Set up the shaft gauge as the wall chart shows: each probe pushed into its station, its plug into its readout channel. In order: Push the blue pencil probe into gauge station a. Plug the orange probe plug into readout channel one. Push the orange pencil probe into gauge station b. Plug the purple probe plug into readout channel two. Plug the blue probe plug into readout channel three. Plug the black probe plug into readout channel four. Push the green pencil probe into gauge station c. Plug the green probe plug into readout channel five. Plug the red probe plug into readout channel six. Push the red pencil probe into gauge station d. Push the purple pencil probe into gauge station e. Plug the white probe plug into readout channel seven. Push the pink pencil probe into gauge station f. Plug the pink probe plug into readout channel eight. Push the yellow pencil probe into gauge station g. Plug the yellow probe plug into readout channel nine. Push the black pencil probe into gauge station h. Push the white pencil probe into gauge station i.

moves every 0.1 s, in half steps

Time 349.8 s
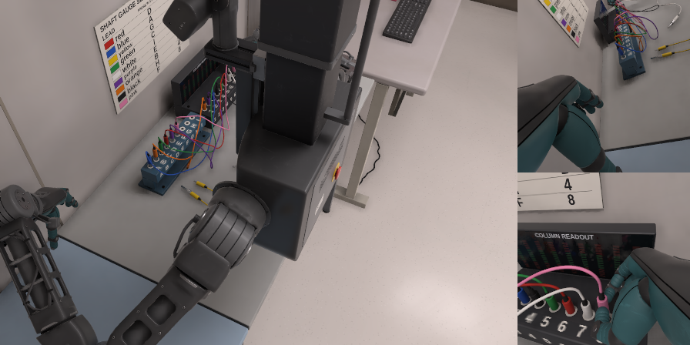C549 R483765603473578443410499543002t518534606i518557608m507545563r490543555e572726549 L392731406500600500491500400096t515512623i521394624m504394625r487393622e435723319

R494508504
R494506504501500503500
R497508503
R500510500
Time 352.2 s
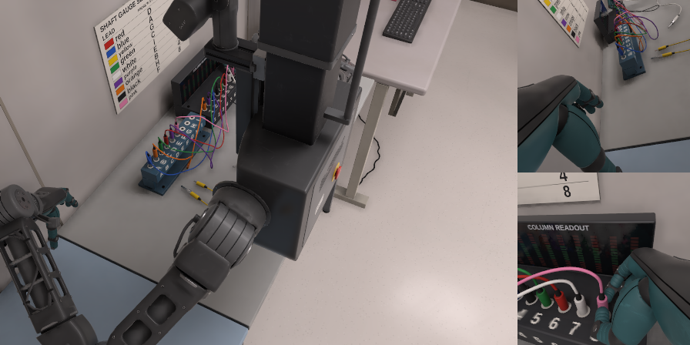C549 R482770604471577444410498543002t518534607i519557608m507545563r490543555e569729549 L392731406500600500491500400096t515512623i521394624m504394625r487393622e435723319

R501520498t501515492i503486491
R501522496t501516491i503485490
R502524494t500517490i503484490
R502524494
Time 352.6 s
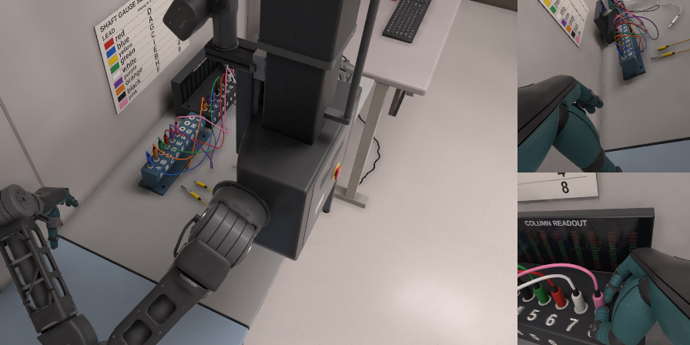C549 R483772604471578444410497543001t519534606i519556608m507545563r490543555e569729549 L392731406500600500491500400096t515512623i521394624m504394625r487393622e435723319

hold
R501516492
hold
hold
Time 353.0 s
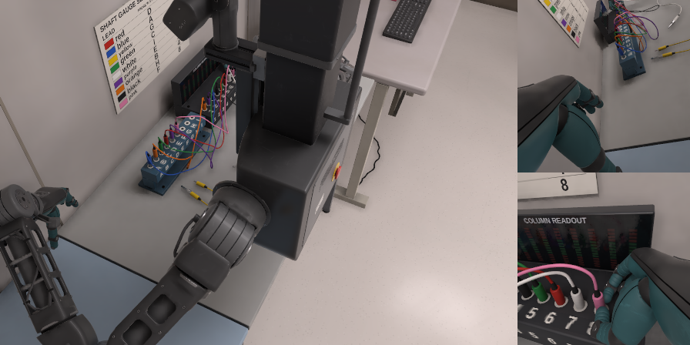C549 R483772604471578444410497543001t519534606i520556608m507545563r490543555e569730548 L392731406500600500491500400096t515512623i521394624m504394625r487393622e435723319

L513500477500496500500
R500512494t501513493i502488493 L528498457500490500500
Rt500505498i500496498 L541498441500488500500e559512459
R500510494t500499500i501501500 L546498432500486500500e572540471
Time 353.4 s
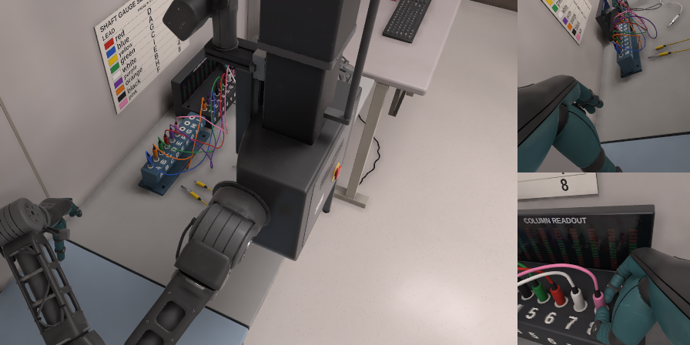C549 R483772604471578444410497543001t519534606i519556608m507545563r490543555e569730549 L399731397499600501498501400096t515512623i521394624m504394625r487393622e443723312

R507500505t500496500i501503500 L552500424498484499500e582552477
R513486516t500494500i500506500 L557500415498482499500e589550482
R523464529t499494501i499510500m500499505r500498505 L558500413498482499500e594552490
R535446531t499497500i498507500m500498507r500499505 L559500416499482497500e594546497
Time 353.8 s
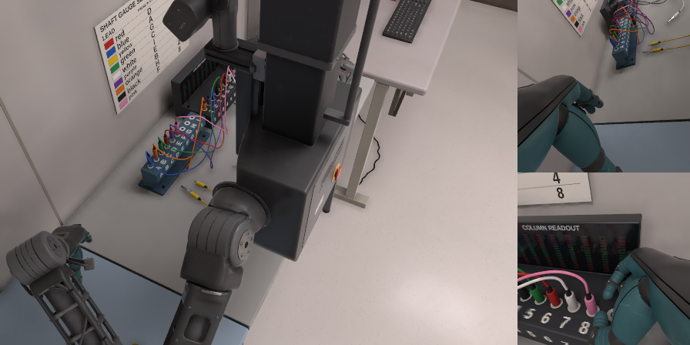C549 R486769607471577444410498543010t518528606i519563608m507544564r490542557e568728550 L410731381499600501510501401096t515512623i521394624m504394625r487393622e463735308

R547434517t499500500m500499508r500499505 L556500419499482497500e595528495
R557430492m500500506r500499506 L553500422498484499500e597506485
R562430479m499501504 L546500434498486499500e587492483
R561430477r500499504 L536500448499488497500e569490489
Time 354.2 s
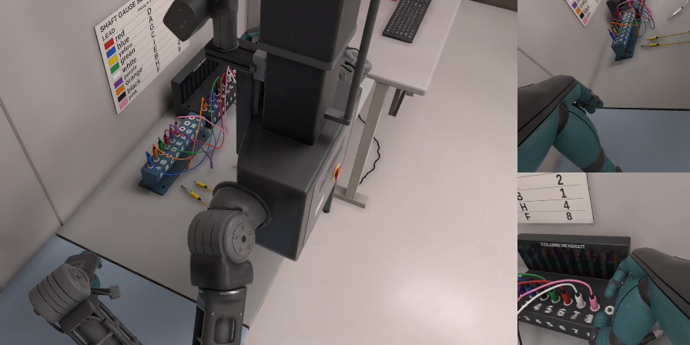C549 R497754607471578444410498543012t517528606i517566608m506543573r490540564e577723548 L421731364499600500523501403096t515512623i521394624m504394625r487393622e484738306

R553434480m500500501 L518500471e539494494
R545444484m500500501
R536458486 L500500500
R528470490
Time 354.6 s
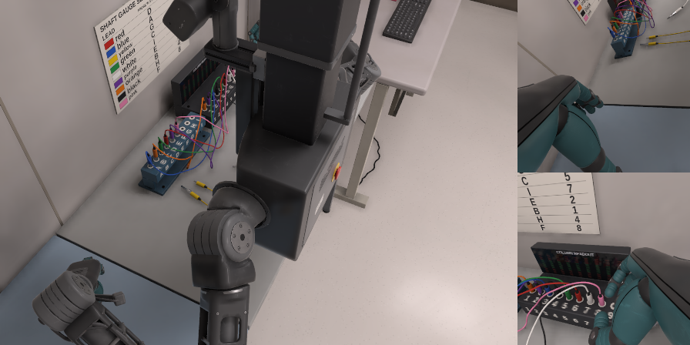C549 R508741604471578444410497543012t517528606i517566608m506543574r490540566e584723544 L423731361500600500525500403096t515512623i521394624m504394625r487393622e489737305

R516484493
hold
R500498500
hold
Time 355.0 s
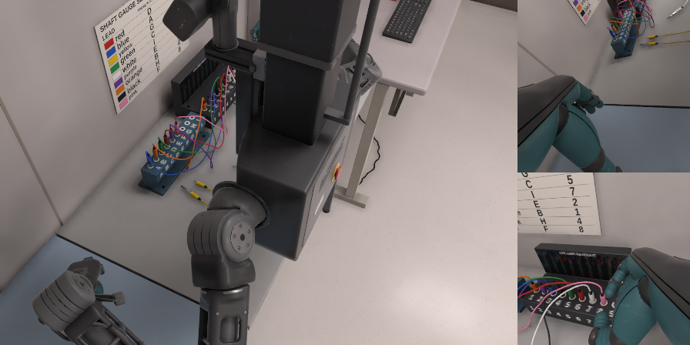C549 R510739603471577444410498543012t517528606i517567608m506543574r490540566e585723543 L424731361500600500525500403096t515512623i521394624m504394625r487393622e489737305

hold
B499500492
B498500477
B498500459
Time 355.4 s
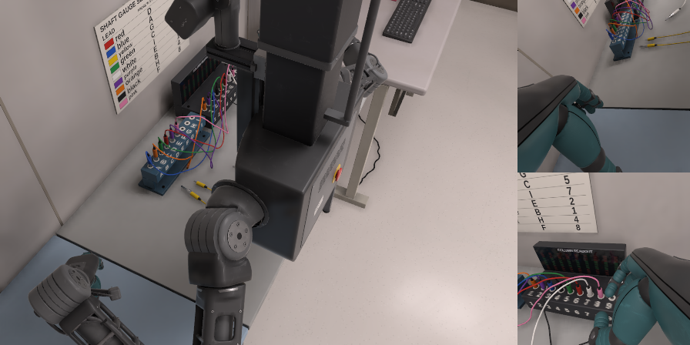C549 R518739603469577445412498547012t517528606i517567608m506543574r490540566e589723541 L421731365500600500521500402096t515512623i521394624m504394625r487393622e486737306

B497500446
L500500500 B496500438
B496500435
B496499437
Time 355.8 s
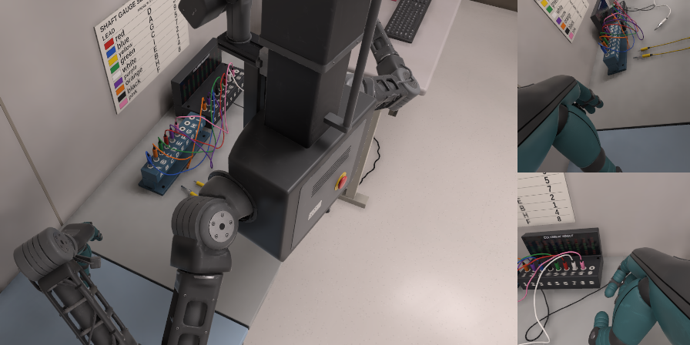C549 R549739601460577451421498561012t517528606i517567608m506543574r490540566e610723527 L414731382500600500504500400096t515512623i521394624m504394625r487393622e466737314

B496499444
R499500502 B497500456
B499499473
B500499490
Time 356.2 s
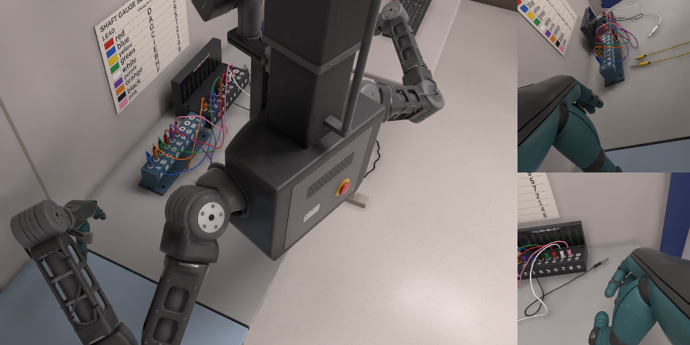C549 R575739595454577457430498571012t517528606i517567608m506543574r490540566e625723514 L411731397500600500490500400096t515512623i521394624m504394625r487393622e453737323

hold
hold
hold
hold
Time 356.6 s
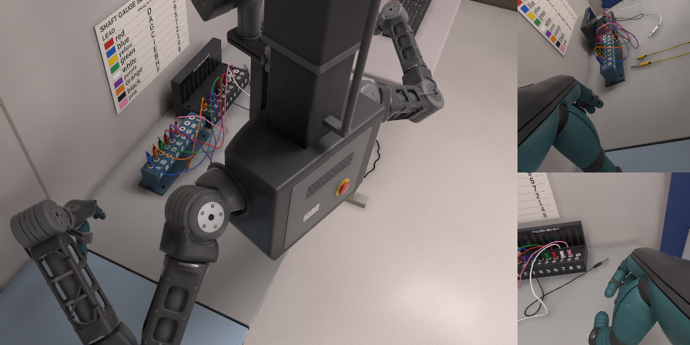C549 R575739595454577457430498571012t517528606i517567608m506543574r490540566e625723514 L411731397500600500491500400096t515512623i521394624m504394625r487393622e454737323

hold
hold
hold
hold
R494506498501498498500
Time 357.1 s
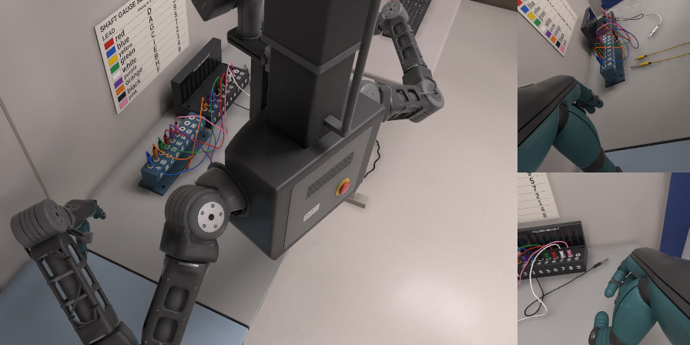C549 R575739595454577457430498571012t517528606i517567608m506543574r490540566e625723514 L411731397500600500491500400096t515512623i521394624m504394625r487393622e453737323

R488514493501494496500
R478522489503492493500e491514501
R469530486504488491500e486520503
R458538481504484489500e485520505
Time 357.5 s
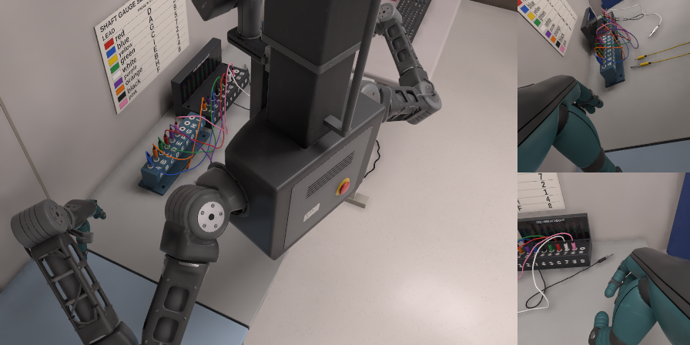C549 R571744593461580455425500566012t517528606i517567608m506543574r490540566e623726514 L411731397500600500491500400096t515512623i521394624m504394625r487393622e454737323

R451544476508480486500e483524504
R442546473510476485500e477530504
R431548468513472484500e471530508
R422546464516466483500e468532509
